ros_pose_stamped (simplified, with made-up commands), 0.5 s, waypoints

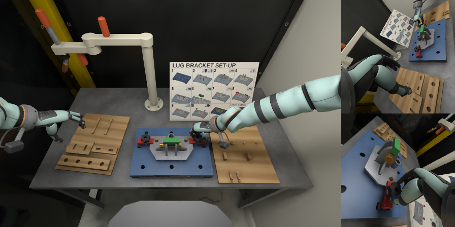R 420 -115 100, 0 0 -100, 45 89 0, 18, tips 9 19 104, 13 62 105, 5 37 58. L 347 317 262, -1 -1 -100, -77 64 0, 60, tips 13 -3 104, 20 -75 105, 5 -76 105. Base. Head 0 50. Camera 82 1 691, 62 0 -78, 0 -100 0
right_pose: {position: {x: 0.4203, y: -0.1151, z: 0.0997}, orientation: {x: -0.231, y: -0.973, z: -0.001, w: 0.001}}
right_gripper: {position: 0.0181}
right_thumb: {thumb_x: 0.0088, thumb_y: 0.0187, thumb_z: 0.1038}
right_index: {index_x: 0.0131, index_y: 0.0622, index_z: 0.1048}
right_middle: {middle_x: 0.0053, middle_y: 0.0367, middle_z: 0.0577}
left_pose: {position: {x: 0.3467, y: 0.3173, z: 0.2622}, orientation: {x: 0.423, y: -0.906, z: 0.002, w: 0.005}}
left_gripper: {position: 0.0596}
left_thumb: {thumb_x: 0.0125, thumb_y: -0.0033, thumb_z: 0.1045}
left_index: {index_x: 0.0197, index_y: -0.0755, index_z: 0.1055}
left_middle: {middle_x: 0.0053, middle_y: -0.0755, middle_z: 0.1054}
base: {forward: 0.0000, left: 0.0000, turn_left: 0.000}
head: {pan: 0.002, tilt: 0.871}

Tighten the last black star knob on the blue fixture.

right_pose: {position: {x: 0.4210, y: -0.1169, z: 0.1008}, orientation: {x: -0.460, y: -0.888, z: 0.002, w: -0.001}}
right_gripper: {position: 0.0016}
right_thumb: {thumb_x: 0.0188, thumb_y: 0.0571, thumb_z: 0.0868}
right_index: {index_x: 0.0182, index_y: 0.0275, index_z: 0.0900}
right_middle: {middle_x: 0.0053, middle_y: 0.0367, middle_z: 0.0541}
left_pose: {position: {x: 0.3467, y: 0.3175, z: 0.2622}, orientation: {x: 0.424, y: -0.906, z: 0.002, w: 0.004}}
left_gripper: {position: 0.0597}
left_thumb: {thumb_x: 0.0125, thumb_y: -0.0030, thumb_z: 0.1045}
left_index: {index_x: 0.0196, index_y: -0.0757, index_z: 0.1054}
left_middle: {middle_x: 0.0054, middle_y: -0.0750, middle_z: 0.1054}
